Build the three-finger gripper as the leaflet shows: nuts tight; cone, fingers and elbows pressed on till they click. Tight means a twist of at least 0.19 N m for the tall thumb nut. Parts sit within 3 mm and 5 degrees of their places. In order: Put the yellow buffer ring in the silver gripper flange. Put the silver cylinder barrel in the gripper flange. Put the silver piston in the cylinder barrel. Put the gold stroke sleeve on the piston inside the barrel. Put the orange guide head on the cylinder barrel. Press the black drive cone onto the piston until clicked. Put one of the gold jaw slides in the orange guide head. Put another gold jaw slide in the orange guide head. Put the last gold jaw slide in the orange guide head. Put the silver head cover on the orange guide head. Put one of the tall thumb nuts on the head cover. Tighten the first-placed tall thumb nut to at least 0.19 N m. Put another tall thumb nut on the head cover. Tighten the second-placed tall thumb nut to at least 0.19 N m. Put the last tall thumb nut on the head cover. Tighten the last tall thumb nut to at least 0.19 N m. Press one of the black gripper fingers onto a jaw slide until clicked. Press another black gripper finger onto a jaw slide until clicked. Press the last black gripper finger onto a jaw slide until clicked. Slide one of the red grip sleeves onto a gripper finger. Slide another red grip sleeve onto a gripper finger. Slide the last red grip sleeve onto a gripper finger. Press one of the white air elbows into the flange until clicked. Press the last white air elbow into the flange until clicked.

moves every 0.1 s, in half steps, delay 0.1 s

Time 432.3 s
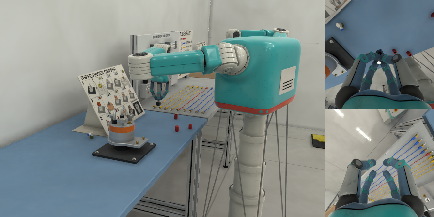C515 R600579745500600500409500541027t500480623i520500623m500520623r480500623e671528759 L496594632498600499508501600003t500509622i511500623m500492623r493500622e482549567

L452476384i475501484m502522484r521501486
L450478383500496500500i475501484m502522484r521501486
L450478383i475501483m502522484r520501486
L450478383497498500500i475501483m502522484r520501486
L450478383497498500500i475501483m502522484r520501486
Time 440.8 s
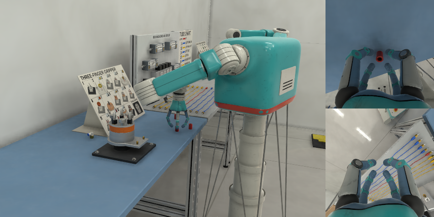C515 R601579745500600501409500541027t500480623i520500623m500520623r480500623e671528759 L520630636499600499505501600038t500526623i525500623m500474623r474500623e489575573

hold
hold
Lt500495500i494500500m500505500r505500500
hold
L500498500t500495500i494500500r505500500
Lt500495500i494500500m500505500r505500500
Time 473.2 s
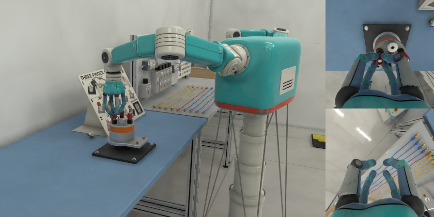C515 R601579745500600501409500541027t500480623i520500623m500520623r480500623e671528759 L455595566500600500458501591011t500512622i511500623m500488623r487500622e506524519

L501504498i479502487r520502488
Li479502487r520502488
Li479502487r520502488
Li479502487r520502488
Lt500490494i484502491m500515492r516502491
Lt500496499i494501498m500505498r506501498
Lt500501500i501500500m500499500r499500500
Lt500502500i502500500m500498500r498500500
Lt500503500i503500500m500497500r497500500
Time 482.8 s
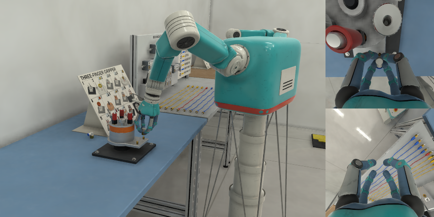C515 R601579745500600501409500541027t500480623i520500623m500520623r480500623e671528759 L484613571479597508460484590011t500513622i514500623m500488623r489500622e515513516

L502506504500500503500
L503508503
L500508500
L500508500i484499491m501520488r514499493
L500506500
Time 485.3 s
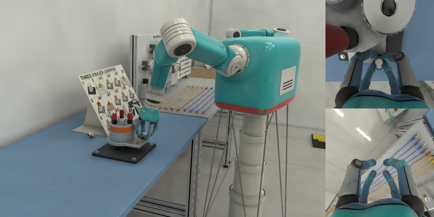C515 R601579745500600501409500541027t500480623i520500623m500520623r480500623e671528759 L484619571478597508460483590015t500515622i517500623m500486623r488500622e512519516

Li502500501m500493501r494500501
L501496498t500502501i501500500m500493501
L501486498m500494501r498500501
L501472498m500494501
L500454500m500499500
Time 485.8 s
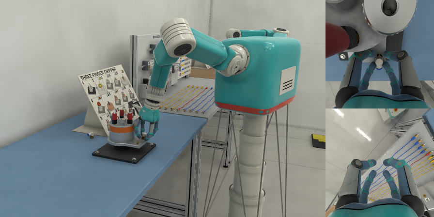C515 R601579745500600501409500541027t500480623i520500623m500520623r480500623e671528759 L484618571478597508460483590027t500520623i520500623m500479623r481500623e513518516

L500440500m500502500
L500426500m500503500
L501418498
L500422500
L500434500498500499500
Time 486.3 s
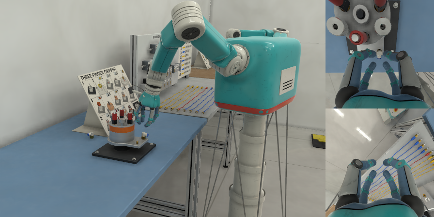C515 R601579745500600501409500541027t500480623i520500623m500520623r480500623e671528759 L484600571478597509460483590027t500520623i520500623m500479623r481500623e523502517

L501454498
L501470498
hold
L500494500
hold
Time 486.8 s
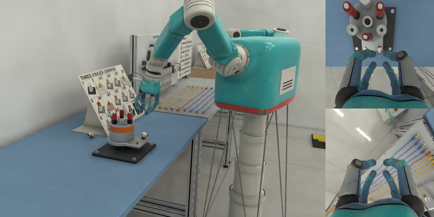C515 R601579745500600501409500541027t500480623i520500623m500520623r480500623e671528759 L484591571478597508460483590027t500520623i520500623m500480623r481500623e528497518

hold
L489492501501502498500t500504500i504500500m500496500r495500500
L475486502501506496500t500507500i507500500m500493500r492500500
L449478507501512490500
L426476510502516486500
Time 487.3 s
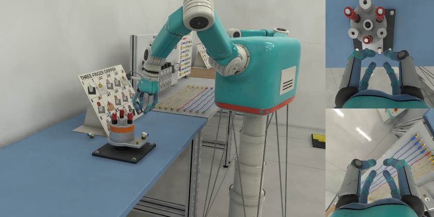C515 R601579745500600501409500541027t500480623i520500623m500520623r480500623e671528759 L481590571480598509461484591033t500523623i523500623m500477623r477500623e527499517

L402480513504522483500
L383488516506526481500
L377502518507528480500
L381518516508526478500
L390538514509524481500e416610567
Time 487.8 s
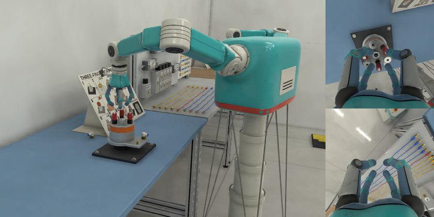C515 R601579745500600501409500541027t500480623i520500623m500520623r480500623e671528759 L452588576502599517480484597040t500527623i527500623m500473623r473500623e503528522

L403558514507522485500
L420580513505518488500
L438596507505514491500
L456596502504508495500
L473586501501504498500
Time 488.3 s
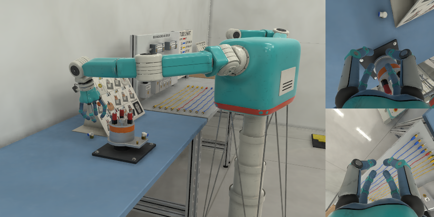C515 R600579745500600501409500541027t500480623i520500623m500520623r480500623e671528759 L431608579519596522494478597040t500527623i527500623m500473623r473500623e488551544

L486562498500502500500
L491538498499502502500
L494516498
hold
hold
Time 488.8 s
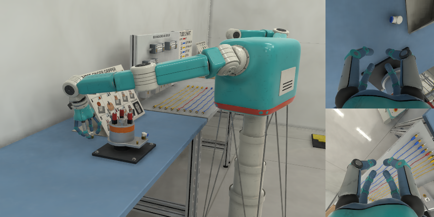C515 R600579745500600501409500541027t500480623i520500623m500520623r480500623e671528759 L428621579520595522496478598040t500527623i527500623m500473623r473500623e486556551

hold
B500500499
B504500491
B509500476
B513499465
R502498501 L499498504 B512499467
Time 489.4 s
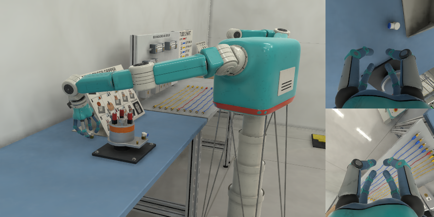C515 R603579746500600501411500545027t500480623i520500623m500520623r480500623e676528757 L424620588520596521500478598040t500527623i527500623m500473623r473500623e479556560

B507498483
R501496496 L502496494
hold
hold
hold
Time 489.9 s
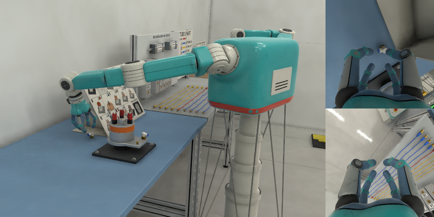C515 R607579747500600501413499549027t500480623i520500623m500520623r480500623e679529755 L420620598521596520505479598040t500527623i527500623m500473623r473500623e475556565

hold
hold
hold
hold
hold
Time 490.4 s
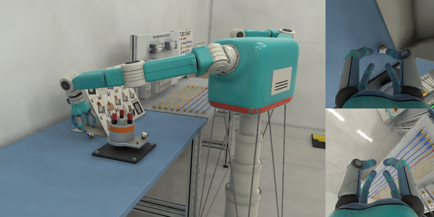C515 R607579747500600501413500549027t500480623i520500623m500520623r480500623e679529755 L420621598521596520505479598040t500527623i527500623m500473623r473500623e476556565

L508506507500498500500 B500500500
L512516513500494500500
L517530517501494498500
R500498500 L518540519501494498500
L515534516
